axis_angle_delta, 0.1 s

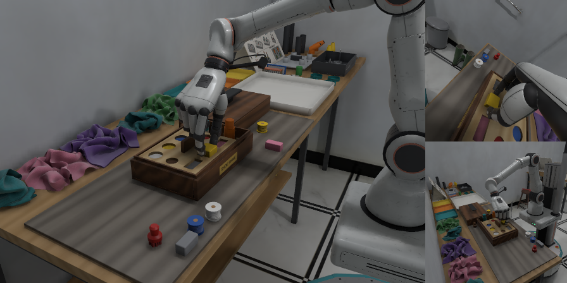R 535 115 96, -1 0 -100, 9 100 0, 19, tips 22 40 176, 22 97 178, 9 64 89, -14 61 80, -31 59 72. Camera 150 904 536, 38 -81 -44, -90 -43 1

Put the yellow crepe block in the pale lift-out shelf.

position: 0.0 0.0 -0.2; gripper: 0.4; thumb: 0.0 0.7 -0.1; index: 0.0 -0.7 -0.1; middle: 0.0 0.0 0.0; ring: 0.0 0.0 0.0; little: 0.1 0.0 0.0
